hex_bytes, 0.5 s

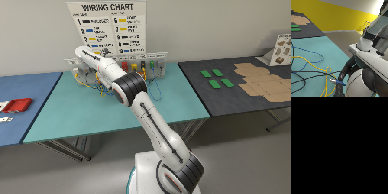R -159 527 558, 26 93 27, 72 0 -70, 0, tips 24 51 155, 26 79 157, 10 64 89, -14 61 79, -31 60 72. Base. Head -8 49. Camera 1503, 0 75 66, 100 0 0

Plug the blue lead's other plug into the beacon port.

8807B18338627EA707FFF80B7F580C801815809800800800800800800800800800800800800800800
